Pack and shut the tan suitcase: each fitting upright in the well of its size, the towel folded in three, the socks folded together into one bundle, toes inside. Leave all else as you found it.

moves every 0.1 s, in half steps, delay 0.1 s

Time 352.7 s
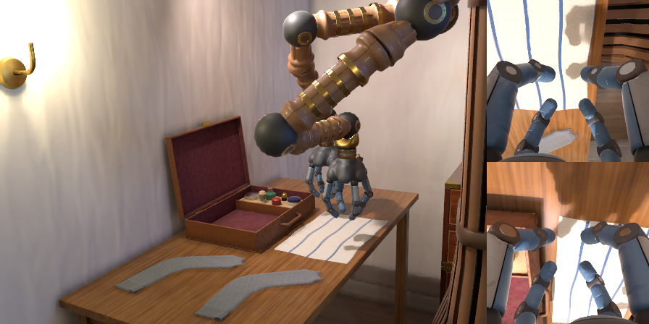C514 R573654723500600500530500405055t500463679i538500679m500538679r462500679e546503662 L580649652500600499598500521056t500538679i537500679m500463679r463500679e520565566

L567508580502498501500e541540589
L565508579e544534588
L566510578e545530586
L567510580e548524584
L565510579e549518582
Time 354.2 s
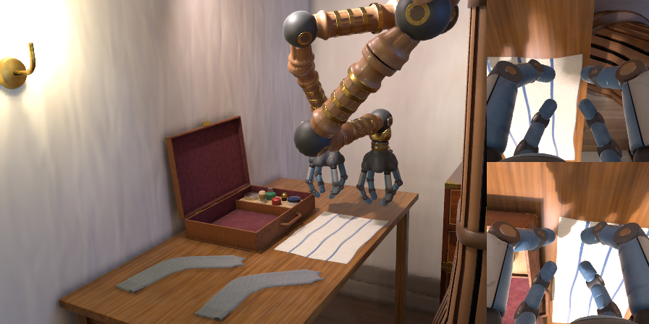C514 R573655723500600500530500405055t500463679i538500679m500538679r462500679e546503663 L615654696500600500598500522056t500538679i537500679m500462679r462500679e548580617

R502498497 L501500498
hold
R500498496
hold
hold
hold
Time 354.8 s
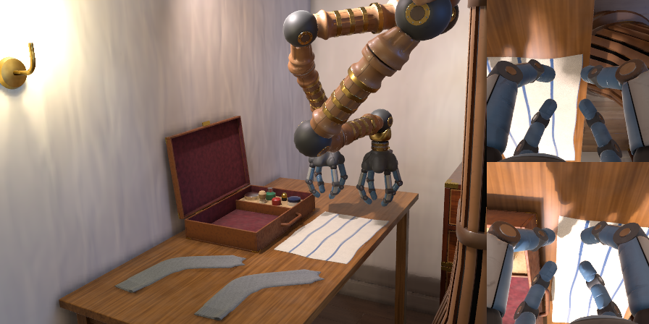C514 R573654723500600500530500405055t500463679i538500679m500538679r462500679e547503662 L615654696500600500598500522056t500538679i537500679m500462679r462500679e548580617

R503514499e504528489 L503514499
R504532500e510556471 L505532499
R504550500e518582462 L508550498
R503560502e525596457 L508560498
R504556500e528588461 L508556498
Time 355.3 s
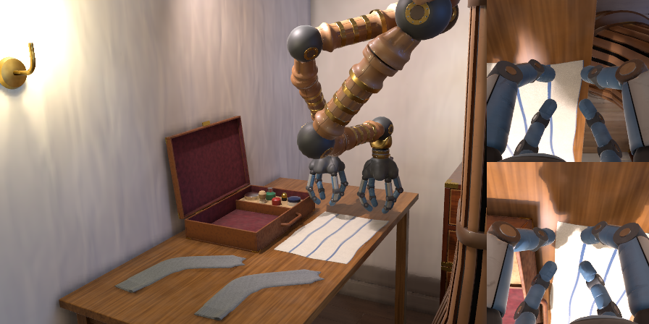C514 R573663723500600500530500405056t500463679i538500679m500538679r462500679e549514657 L616663696500600500598500522056t500538679i537500679m500462679r462500679e550581617

R504544500e528574468 L505544499
R503532499e523556476 L501532498
R501522498e516538484 L501522498
R501512498e508520493 L501510498
hold
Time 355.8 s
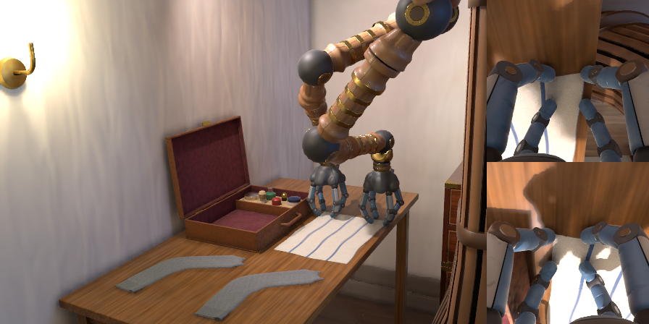C514 R573673723500600500530500405055t500463679i538500679m500537679r463500679e555532648 L617673696500600500598500522056t500538679i537500679m500462679r462500679e554584616

L500502500
hold
Rt500502500i497500500m499498500r502500500 Lt500497500i497500500m500502500r503500500
R502502497t500504500i495500500m499496500r504500500e505506491 L498500499t500495500i495500500m500504500r505500500
R502502492t500504500r504500500e511512481 L495500497500498500500t500495500
R503502490501498498500t500504500i495500500m500496500r504500500e515518479 L493502496t500495500i495500500m500504500r505500500
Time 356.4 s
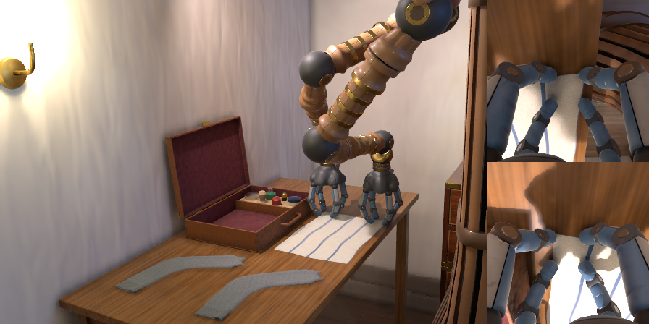C514 R573673723500600500530500405050t500465679i534500679m500535678r465500678e556533647 L617673696500600500598500522050t500534679i534500679m500465679r465500679e554584616

R503500490t500504500i495500500m499496500r504500500e515518479 L493502496t500495500i495500500m500504500r505500500
R503500490500500500500t500504500i495500500m500496500e514516480 L493500496t500495500i495500500m500504500r505500500
R502500492498500499500t500504500i495500500m500496501r503500501e515518483 L493500496501500503500t500495500i495500500m500504501r505500500
R502500492t500504500i495500500m500496501r503500501e515518483 L494502499t500495500i495500500m500504501r505500500
R505500491t500504500i495500500m500496500r504501501e514516485 L494502499501500503500t500495500i495500500m500504500r505500500
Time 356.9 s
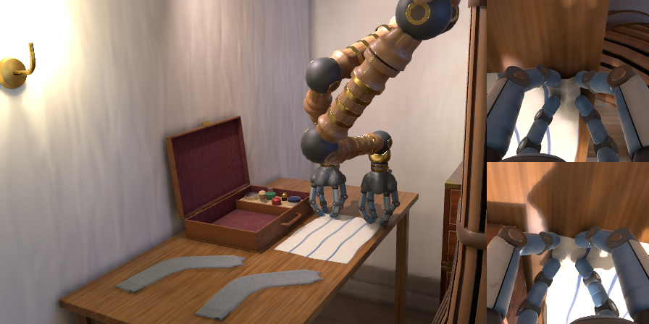C514 R574673721501600499531499405038t500472679i527500679m500529679r471499678e560538641 L615673695499600500597501523036t500527679i527500679m500471679r472500679e553584614

R505502491499500497500t500504500i495500500m500495500r504501500e508508491 L492502498t500495500i495500500m500505500r505500500
R502502492t500504500i495500500m500495500r504501500 L492502498502500504500t500495500i495500500m500505500r505500500
R502502492499500497500t500504500i495500499m500495500r504501500 L492502498t500495500i494500500m500505500r505499500
R503502490498500496500t500504500i494500500m499495500r503501501 L492502498502500504500t500495500i494500500m500505500r505499500
R503502490498500496500t500504500i495500500m499495500r503501501 L493502496t500495500i494500499m500505500r505499500
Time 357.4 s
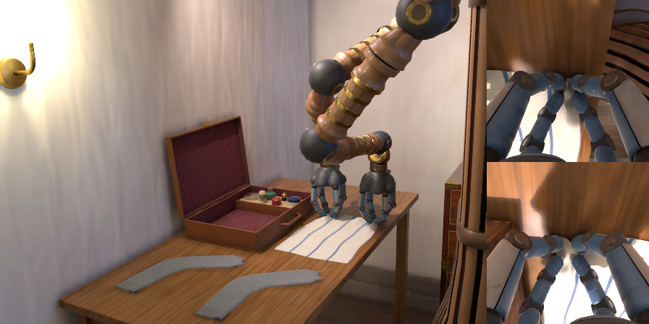C514 R574673719503600499531498405024t500478678i520500679m501521679r478499678e562539638 L613673695498600502597502523021t500518679i520500679m500478679r480501679e552584613

R503502490498500496500t500504501i495500500m500495500r503501501 L493502496502500504500t500496500i494500499m500505500r505499500
R505502491498500496500t500504501i494500500m500495500r504501501 L492502498501500505500t500495500i494500500m500506500r505499500
R504502493498500496500t500505500i494500500m500495500r504501501 L494502499501500505500t500495500i494500499m499507499r505498500
Rt500506500i494500500m500494500r505500500 L497504498t500494500i492500499m499508499r506498500
R502504497t500506500i494500500m500494500r505500500 Lt500494499i496500498m500506498r507497499
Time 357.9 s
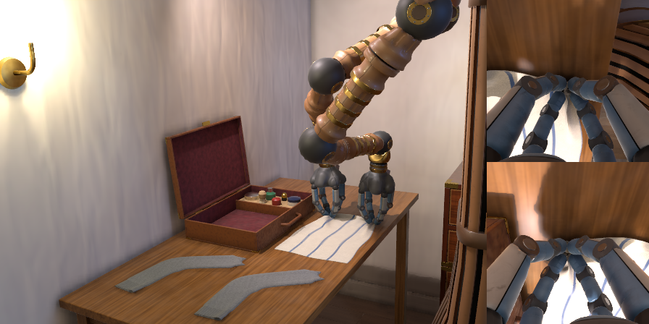C514 R575673717505600497531495405011t500485679i513500680m500515680r485500679e562538638 L611673694495600504597504523011t500513680i516499681m500482681r485503680e551583613

Rt500506499i492500500m500493499r505500500 Lt500498499m500503498r508497499
R503504495t500502498i497500498m500496498r506500499 L498504499t500496498i492501497m500506497r505497498
R501494491i497500497r507500499 L495492497t500487493i479502489m500519490r516497490
R499478490498502499500t500502498r508501501 L492478491502502501500t500478486i466502478m500532479r528497479
R497456489500504500500r509500500 L491456483502504501500t500473481i459502469m501539471r536498471e471486490
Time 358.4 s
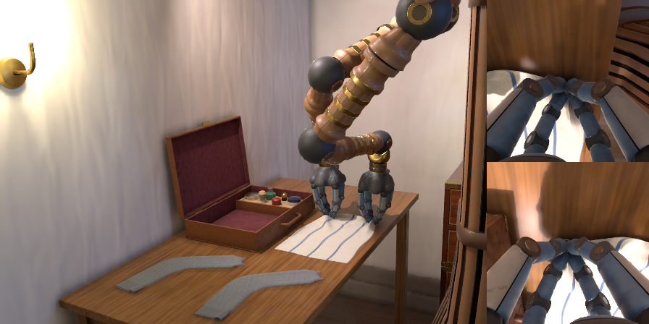C514 R574672716506600496531495405008t500485680i512500681m499513680r490500681e561537637 L610672694494600504597505523005t500510680i514498681m499486680r489502680e550584612

R496442484500506500500t500503499i495500498m501496498r509500498 L490442478499506502500m501538472e466478492
R493438480500506500500t500512494i481500490m501482490r518500487 L486438476497506501500i461502470e467478490
R494440483500506500500t500521487i469500479m500469480r531500475 L487440479498506499500e468480488
R496452486498506499500t500527482i461500470m501461471r539501468 L488452484500506500500
R496466491t500526482r537501470 L493466489
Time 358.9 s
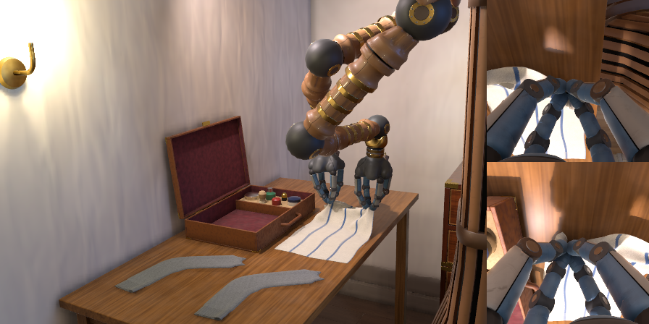C514 R573656712505600497525495403006t500487679i510500680m499512680r494499680e560524632 L606656688495600505598504517003t500509679i512497680m499487679r489502679e542579608

R500482496 L497482494
hold
Li462503471
Rr536500469
Rt500524483
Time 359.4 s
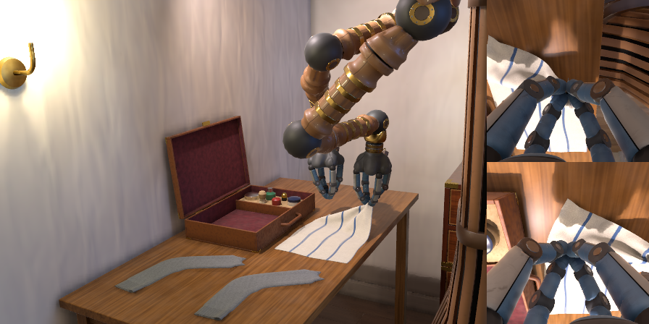C514 R572653711506600496525494403004t500488679i508500679m500512679r494500680e559520631 L605653687495600504599505516003t500509679i512497680m499487679r489502679e540578607

Rr536500470
hold
Rm500463472
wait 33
R504502500502506501500t500522485i468500475m500466474r533500473
R508506502502514501500t500506493i487500487m500485487r513500486
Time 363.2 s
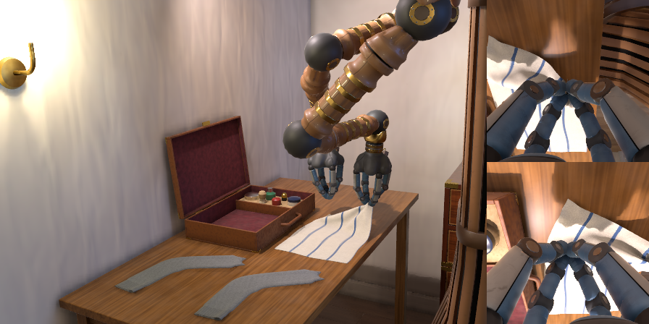C514 R572653711506600496524495403004t500488678i507500679m500511679r494500680e559520631 L605653687494600504599505516003t500509679i511495679m499487679r489502679e540578607

R513510505502520501500t500486499i518500500m500512497r483500499
R515512506503524502500t500477501i533501504m500523501r470500500e503518502
R517514507503528502500i527501503m500524502r471501503e513534489
R516514505502528504500t500487501i517500501m500517502e507526500
R516512505504528505500t500495500
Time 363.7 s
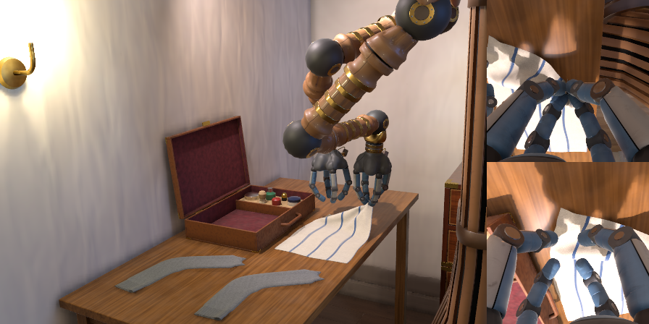C514 R576657713504600497502497400047t500466679i534500679m500533678r467500679e560524632 L605653687494600504599505516003t500509679i511495679m499487679r489502679e540578607

R515512506505528503500
R513514505503526502500i501500500e502516504
R511514504502524504500e514532492
R511522504501516503500e512534495
R511530502500506500500
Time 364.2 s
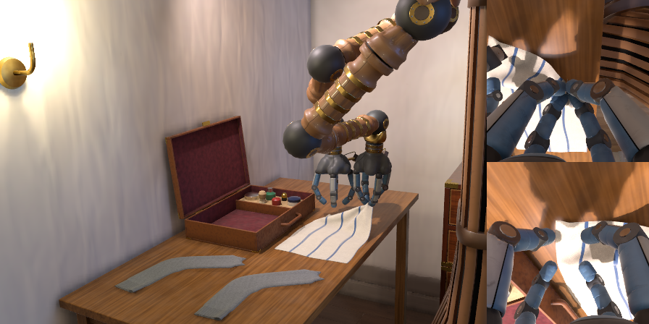C514 R579661715500600500477500403055t500463679i538500679m500537679r462500679e561528632 L605653687495600504599505516003t500509679i511495679m499487679r489502679e540578607

R506536501
R502536501
R503532499502500501500
R503528499
R501524498
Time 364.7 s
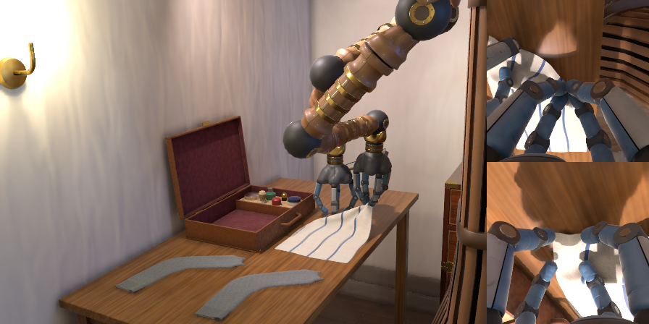C514 R579671715500600500476500403055t500463679i538500679m500537679r462500679e563536634 L605653687495600504599505516003t500509679i511495679m499487679r489502679e540578607

R503516499
R503506499
R503504499
Rr499499500
Rm500501501
R501504498t500502500i497500500m500499500r502499500
R500504496t500505500i495500500m500496500r504500500
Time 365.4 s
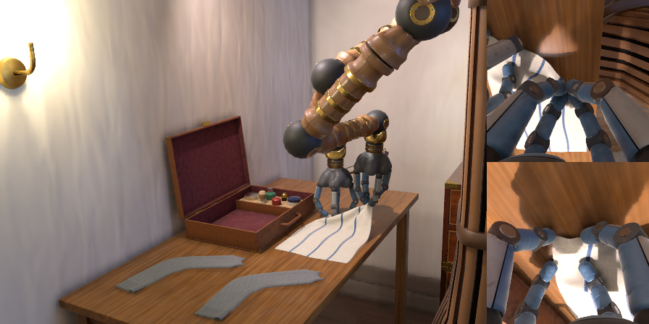C514 R580673715500600500476500403055t500463679i538500679m500537678r463500678e563539634 L605653687494600504599505516003t500509679i511495679m499487679r489502679e540578607

R500502493
R500502493t500505500i495500500m500497501r503500501
R501502491t500505500i495500500m500497501r503500501
R499502490t500505500m500497501r503500501
R499504490t500505500i495500500m500496500r504501500
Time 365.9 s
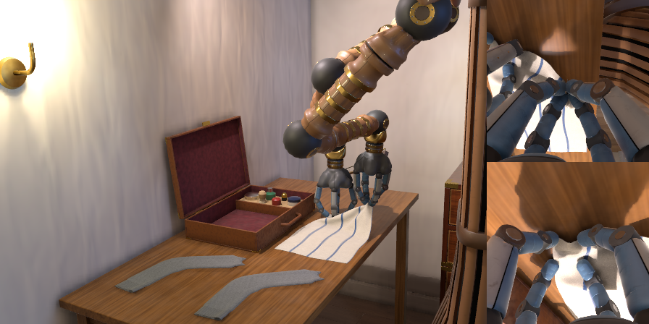C514 R579673714500600501476500403043t500470679i531500679m500532678r468499678e564538633 L605653687494600504599505516003t500509679i511495679m499487679r489502679e540578607

R499504490t500505500i495500500m500496500r504501500
R499502490t500505500i496501500m500497501r503501501
R499502490t500505500i496501500m500497501r503501501
R501502491t500505500i496501500m500497501r503501501
R501502491t500505500i495500500m500497501r504501501e493492508
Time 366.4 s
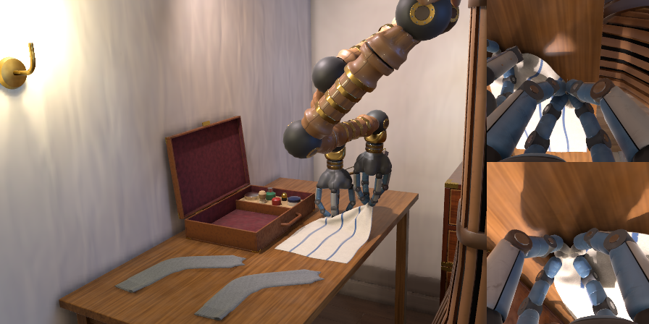C514 R579673712500600501476501403027t500478679i525500679m500524678r475499678e564537632 L605653687494600504599505516003t500509679i511495679m499487679r489502679e540578607

R501502491t500505500i495500500m500496501r504501501e487486514
R499504490t500505500i495500500m500496500r504501500e491490511
R499504490t500505500i495500500m500496500r504501500e496494502
R499502490t500505500i495500500m500496501r504501501e500498500
R500502488t500505500i495500500
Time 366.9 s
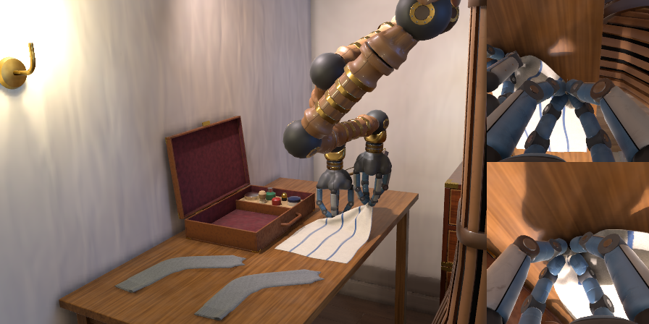C514 R578673710500600501476501403012t500486679i518500679m500517678r482500678e563534632 L605653687494600504599505516003t500509679i511495679m499487679r489502679e540578607

Rt500506500i495501500m500496501r504500501
Rt500507499i494501499m500495500r505500500
Rt500502498i493501499m500494499r507500499
Ri492501499m500498499r502500499
R502500497t500510495i490501495m500491495r510500495e504506498
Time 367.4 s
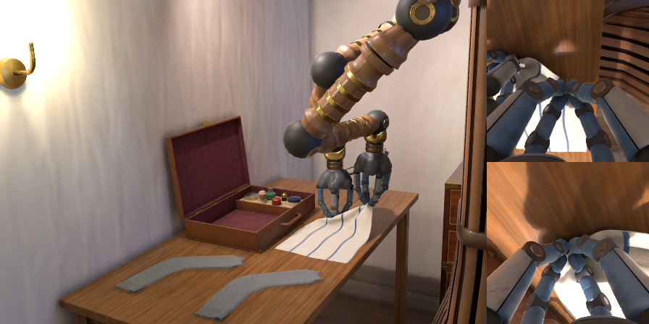C514 R578673709500600501476501403007t500487681i515499681m500514680r485500681e563533631 L605653687494600504599505516003t500509679i511495679m499487679r489502679e540578607

R501492498t500520490i477501485m501477486r523500486e508506491
R500478500t500528483i467501474m501465475r535500475e505496487
R500468500t500529480i466501472m500462471r538498471e508494482
R497466501498494499500i467502473m501463472e510498483
R495466504498488499500t500528481i467502474r534496474e513504482
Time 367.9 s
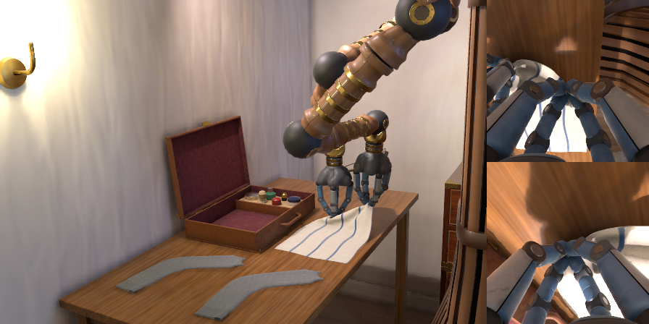C514 R578669708500600501476501403002t500490680i509498678m499512679r489504678e565533628 L605653687495600504599505516003t500509679i511495679m499487679r489502679e540578607

R490466506497478498500e512506484
R487464506496468495500
R484460507496464495500
R483458509495466497500
R487466506495472497500
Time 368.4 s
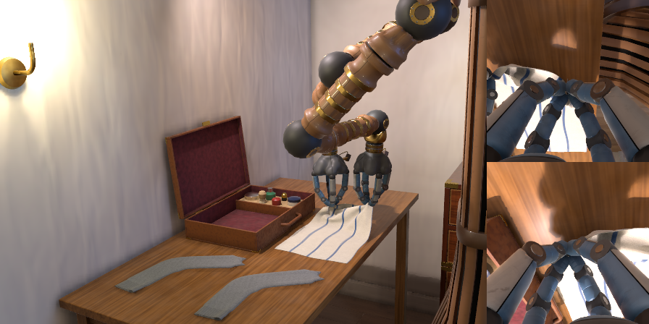C514 R574659710503600498500498400003t500490680i510498678m500512679r489503678e568533623 L605653687494600504599505516003t500509679i511495679m499487679r489502679e540578607

R491476504497480498500r534497474
R496488502498490499500
hold
hold
hold
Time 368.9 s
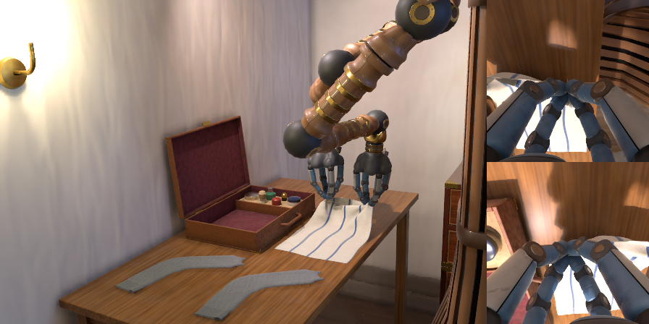C514 R572653711506600496516495401002t500490680i510498678m499512679r489503678e567532623 L605653687494600504599505516003t500509679i511495679m499487679r489502679e540578607

hold
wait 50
R501482498500508500500 L493482489500508500500
R498464496500516500500 L484464477499518502500
R495444493498526499500 L472446465501526503500e448458481
R499430490499532497500 L465432457502534501500e436444474
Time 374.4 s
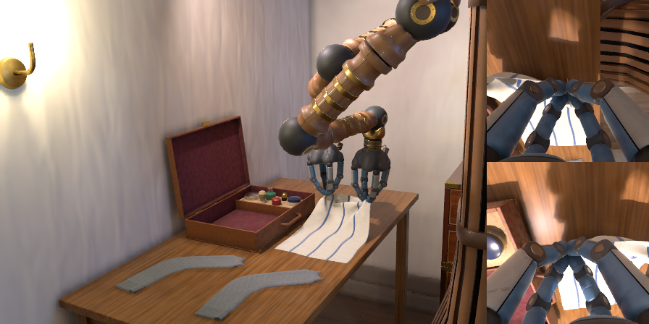C514 R571648711505600495507495400002t500490680i510498678m500512679r489503678e566528623 L603648684494600505600505507003t500509679i511495679m499487679r489503679e537575606

R500424488499536497500 L459424455500536500500e433438468
R501424487498536499500 L456424456499536502500e436438467
R501424487498536499500 L455424458499536502500e439434465
R499424486497536498500 L456422460499536502500e442428461
R497422485497536498500 L452422463499536502500e444422458
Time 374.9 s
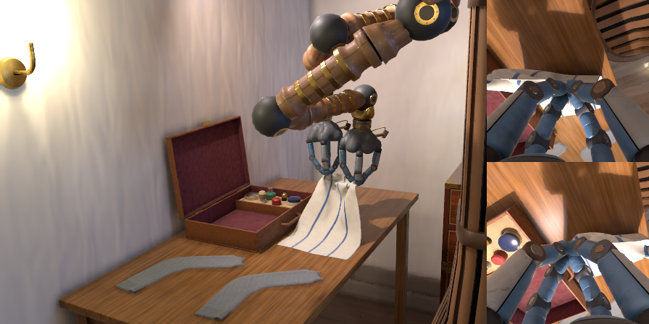C514 R571627707504600493472494404003t500490680i510498678m500512679r489503678e562507622 L590627672495599509596507473003t500509679i510495679m498487679r489503679e519559597

R497422485497536498500 L448422465499536502500e447420453
R496422484498536499500 L446420469500536500500e451418446
R494422483498534499500 L443420471500536500500
R491422483497534498500 L442420473500536500500
R489420482497534498500 L441420475500534500500
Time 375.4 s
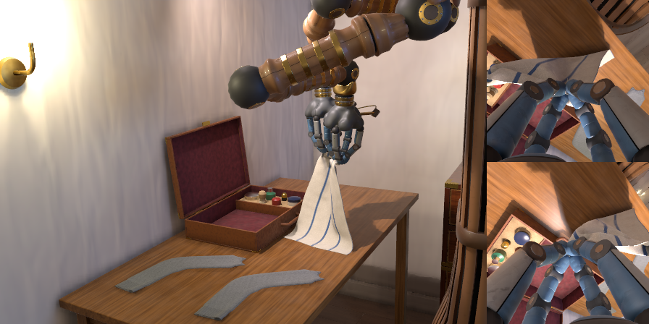C514 R569605702501599490441493420003t500490680i510498678m500512679r490504678e564484620 L575605663498599512581509442003t500509679i510494679m498487679r489503679e505537582

R489420480498534499500 L440420479500534500500
R489422480497534501500e534440478 L439420481500534500500e483416434
R487422479497534501500e538474462 L437420484499534502500
R484424479498534499500e541500450 L436422486500534500500
R474430480499532502500e537522448 L431428492500532500500
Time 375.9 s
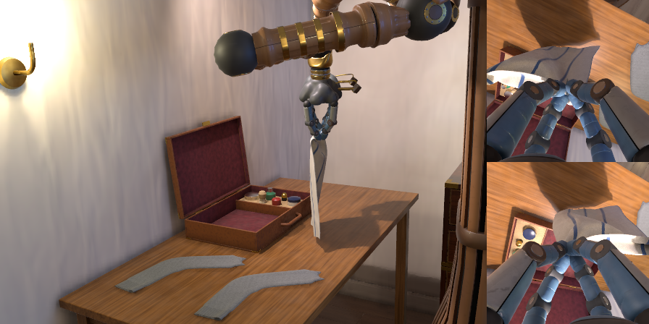C514 R564583696497599488418491444003t500490680i510498678m501513679r490504678e573466614 L557583657502599513557510418003t500509679i510494679m498487680r489503679e499515564

R462440485501528503500e529536454 L422436499501530503500
R450456494502522504500e517528471 L417454507500524507500
R437472505505518507500e506514490 L415470515499518509500
R427486513507514508500 L412484523499512509500
R424496519507510508500 L413494526501510510500
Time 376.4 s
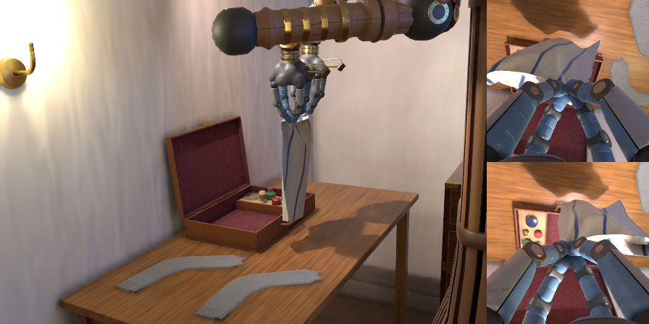C514 R550570694491599492407489464003t500490680i510498678m501513680r490504678e581470603 L534569658501599513536512407003t500509679i510494679m498487680r489503679e499502551

R423498520507508508500 L413500526502508513500
R423500520509508508500 L413500526502506513500e499492502
R422500522508506509500 L417500528502506513500e498490511
R425502526507506508500 L417502531502506513500e497496512
R429504530507506508500 L423504534503504511500e498502520
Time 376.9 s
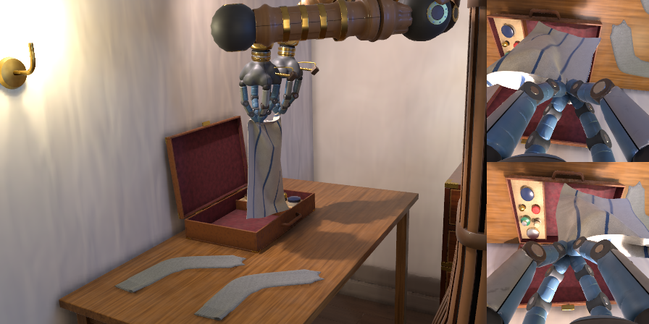C514 R528570700485599500405486471003t500490680i510498678m501513680r490504678e577475605 L509569665493599515527516405003t500509679i510494679m498487680r489503679e499500552

R433506532505504507500 L428506537501504510500e497504526
R436506534505504507500 L432506537502502508500e497506526
R439510536503502506500 L437508537503502506500e497510529
R440508535503502506500 L438506538503502506500e497510533
R441508537503502506500 L441510542503502506500e497506537
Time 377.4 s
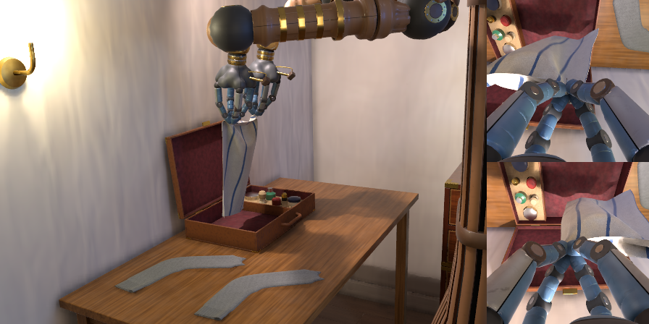C514 R508571710480598505405482474003t500490680i510498678m501513680r490504678e569480614 L488571675488598516523519405003t500509679i509494679m497487680r489503679e498500559

R442510540503502506500 L441510542503502506500
R441508542 L439508541503500506500
R442510540501500505500 L441510542503500506500
R444510537502500508500 L444510541503502506500e500510544
R455508529 L453506533e500502539
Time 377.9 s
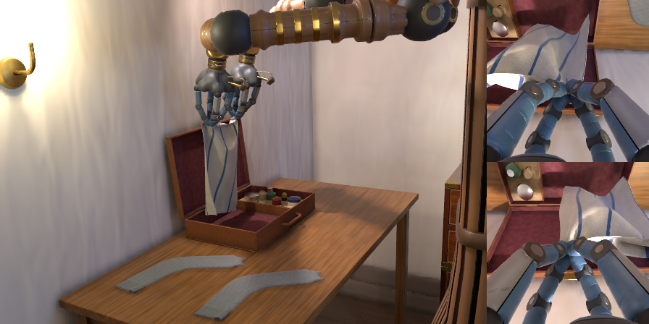C514 R490575720477597507405479475003t500490680i510498678m501513680r490504678e560485626 L470575686484597519521522405003t500509679i509494679m497487680r489503679e497503569

R471504522 L468504523501500505500
R487500514501502503500 L488502512
L501498503
R504498500501500503500
hold
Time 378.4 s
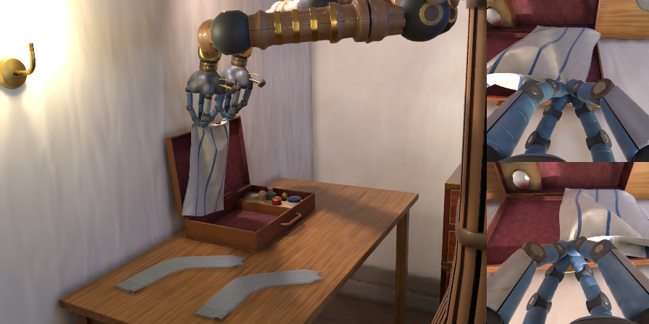C514 R484576724475597508406478476003t500490680i510498678m501513680r490504678e557488631 L463576690482596519520523405003t500509679i509494679m497487680r489503679e497503575

hold
hold
L504500505
R504498505 L506500506
hold
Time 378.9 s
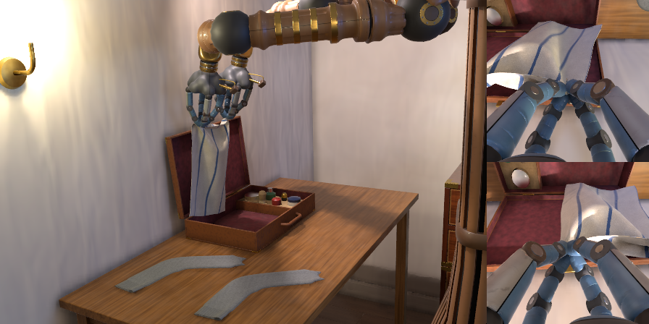C514 R484576725475596508406477476003t500490680i510498678m501513680r490504678e557488631 L463576691482596519520523405003t500509679i509494679m497487680r489503679e497503575

R503498502
hold
hold
hold
hold
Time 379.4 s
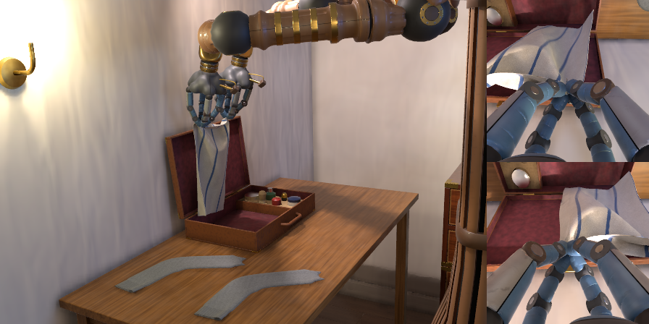C514 R484576725475596508406477476003t500490680i510498678m501513680r490504678e557488632 L463576691482596519520523405003t500509679i509494679m497487680r489503679e497503575

hold
hold
hold
hold
hold
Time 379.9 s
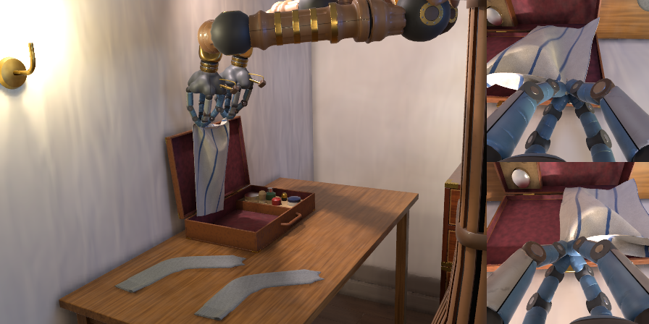C514 R484576725475596508406477476003t500490680i510498678m501513680r490504678e557488632 L463576691482596519520523405003t500509679i509494679m497487680r489503679e497503575

hold
hold
hold
hold
hold
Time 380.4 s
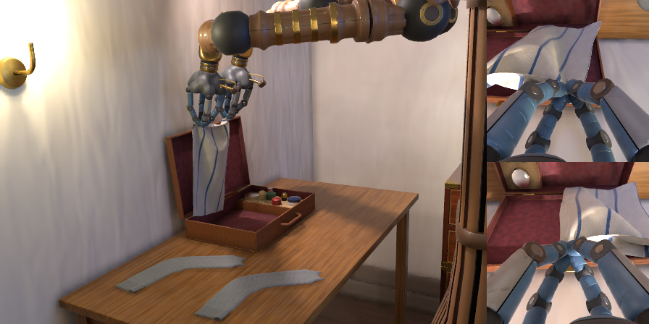C514 R484576725475596508406477476003t500490680i510498678m501513680r490504678e557488632 L463576691482596519520523405003t500509679i509494679m497487680r489503679e497503575

hold
hold
hold
hold
hold
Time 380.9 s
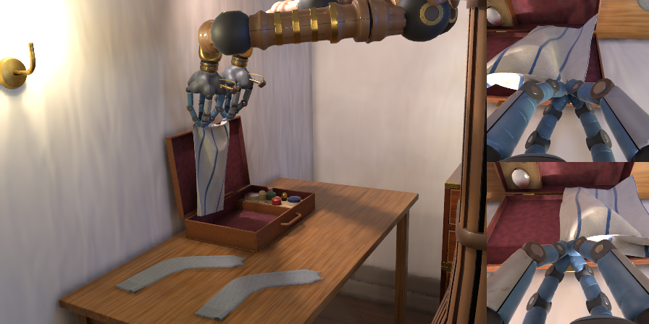C514 R484576725475596508406477476003t500490680i510498678m501513680r490504678e557488632 L463576691482596519520523405003t500509679i509494679m497487680r489503679e497503575

hold
hold
hold
hold
hold
hold
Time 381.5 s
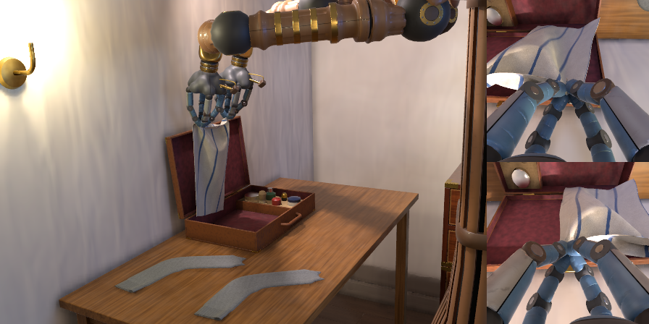C514 R484576725475596508406477476003t500490680i510498678m501513680r490504678e557488632 L463576691482596519520523405003t500509679i509494679m497487680r489503679e497503575

hold
hold
hold
hold
hold
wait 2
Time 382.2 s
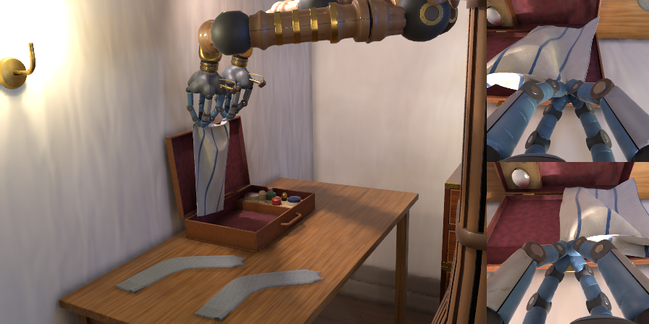C514 R484576725475596508406477476003t500490680i510498678m501513680r490504678e557488632 L463576691482596519520523405003t500509679i509494679m497487680r489503679e497503575

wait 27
R506492501 L506498501
R509486501 L509498501
R512478500 L512496500
R513474501 L513496501
R512476503 L511498502
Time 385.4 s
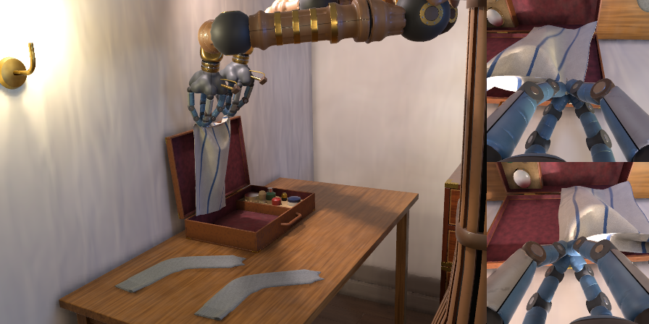C514 R485572725474596508406477476003t500490680i510498678m501513680r490504678e557486631 L465576691482596519520523405003t500509679i509494679m497487680r489503679e497503575

R509484501 L509500501
R506492501 L506498501
R503496502
hold
hold
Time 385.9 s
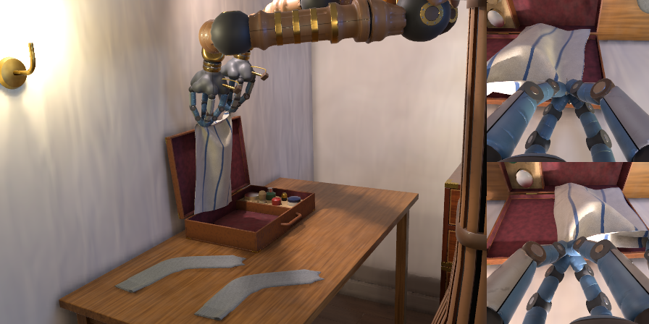C514 R486570725475596508406477476003t500490680i510498678m501513680r490504678e558484630 L466576691482596519520523405003t500509679i509494679m497487680r489503679e497503575

R504498500
hold
R505498499 L504498500
R505496499 L505496499
hold
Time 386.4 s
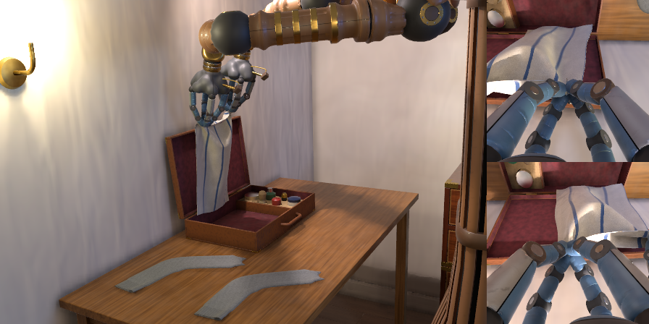C514 R487570725475596508406477476003t500490680i510498678m501513680r490504678e558484630 L466576691482596519520523405003t500509679i509494679m497487680r489503679e497503575

hold
hold
hold
hold
hold
